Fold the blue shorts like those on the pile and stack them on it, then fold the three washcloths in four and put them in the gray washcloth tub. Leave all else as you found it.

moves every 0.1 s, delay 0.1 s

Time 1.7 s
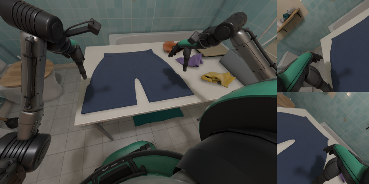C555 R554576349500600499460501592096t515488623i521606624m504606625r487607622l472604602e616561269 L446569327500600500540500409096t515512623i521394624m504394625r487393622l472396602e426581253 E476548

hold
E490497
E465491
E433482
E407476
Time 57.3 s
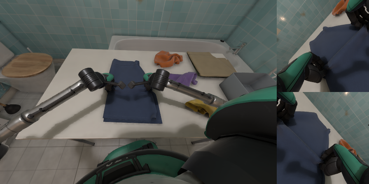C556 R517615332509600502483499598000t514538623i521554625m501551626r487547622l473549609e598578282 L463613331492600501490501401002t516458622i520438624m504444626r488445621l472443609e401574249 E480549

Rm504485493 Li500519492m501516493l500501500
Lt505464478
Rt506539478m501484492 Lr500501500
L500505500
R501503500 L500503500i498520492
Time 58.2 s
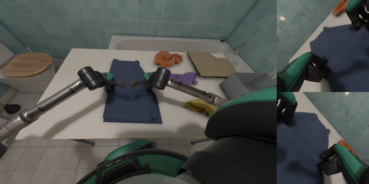C556 R520606333509600501483500599000t515540623i521554626m504552627r487547622l473549609e601571282 L466605332492600501489500401000t518455622i519437625m504444627r488447621l472445609e404567251 E480549

R500483503 L499483504i501522491
R501483504i497474487 L500483504t503466479i501523491m505515493r500501500l500502500
R500483505501500500500t506539477 L500483504501500500500
R500483505503500500500 L500483505502500500500m502516492
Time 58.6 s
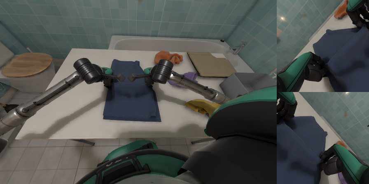C556 R520600335509600501483500599000t515540623i522554626m504552627r487547622l473549609e600571284 L466598334492600501489500401000t522454622i522436626m507445627r488448621l472446609e404565253 E480549

R500484505504500500500 L500484505504500500500t499467479
R500484505505500500500 L500484505505500500500
R500484506505500500500 L499484506505499500500i498524490
R500484506504500500500 L499484507504499501500
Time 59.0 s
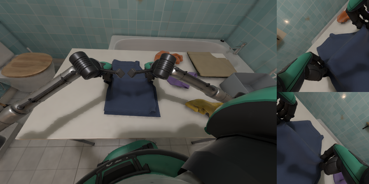C556 R520593338509599508483494598000t515540623i522554626m504552628r487547622l473549609e599570286 L466591336492599507489506401000t522452621i521436626m504447627r488448621l472447609e404564254 E480549

R500485507504500500500 L500485507504500501500i499525490r500501500
R500487506504500500500 L500487507504500500500
R500489505504500500500 L499489505503500500500
R500493503 L499493503502500500500i501526489
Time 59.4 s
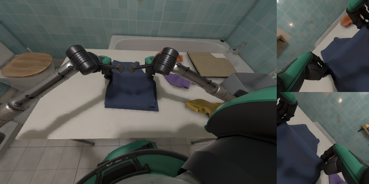C556 R520587341509599514483488598000t515541623i522554626m504553628r487547622l473549609e598569288 L466585340491599513489512401000t523449620i519435626m504453624r488449621l472447609e404562256 E480549

Lt498472481
hold
L500500500l500501500
Lm500504498
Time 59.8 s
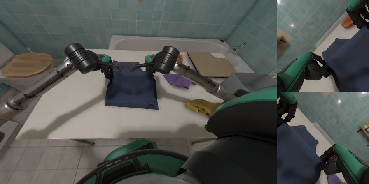C556 R520586342509599515483487598000t515541623i522554626m504553628r487547622l473549609e598569289 L466584340491599514489513401000t527448620i525434626m505458621r488449621l472447609e404562256 E480549

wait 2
Lt494472481m499503498
R500499500
hold
R500497501501500501500 L500498501501500500500
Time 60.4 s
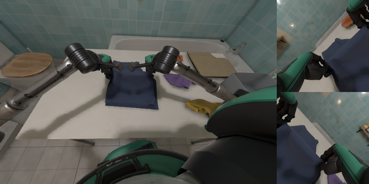C556 R520586342509599515483487598000t515541623i522554626m504553628r487547622l473549609e598569289 L466584340491599514489513401000t528448620i526434626m506458621r488449621l472448609e404562256 E480549

R500494504502500501500 L500494504503500500500
R500489508504500500500 L500488508504500500500e499494504
R500483513506500500500 L499483513506500500500
R500480515507500500500 L499481516507500500500
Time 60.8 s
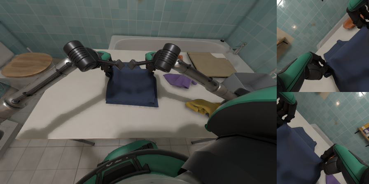C556 R520581345508598520483481597000t515541623i522554626m504553628r487547622l473549609e598568290 L465580344491598520489519402000t528448620i526434626m506458621r488449621l472448609e404560258 E480549

R500480516508500501500 L499480516508500500500
R499480516508500501500 L500480516508500500500
R500480517508500501500 L500480517508500500500
R500481517507500500500e499493507 L499481517508500500500
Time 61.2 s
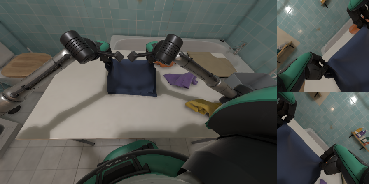C556 R520573353507595531483470594000t515541623i522554626m504553628r487547622l473549609e596566293 L465571352491595530489529405000t528448620i526434626m506458621r488449621l472448609e405558260 E480549

R500481517507500500500 L499481517508500500500
R499481517508500500500 L499481517507500500500
R499481517507500501500 L500481518507500501500
R500481517507500501500 L499482518507500501500
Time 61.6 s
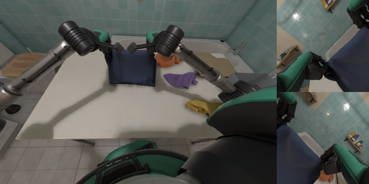C556 R519565361507591541483461591000t515541623i522554626m504553628r487547622l473549609e595564296 L465563360490591540489539409000t528448620i526434626m506458621r488449621l472448609e407556263 E480549

R500482517507500500500 L500482518507500500500
R500482518507500500500 L499482518508500500500
R500482518507500501500 L499482518507500500500e504493507
R499483516507500501500 L500484516507500500500e503493507
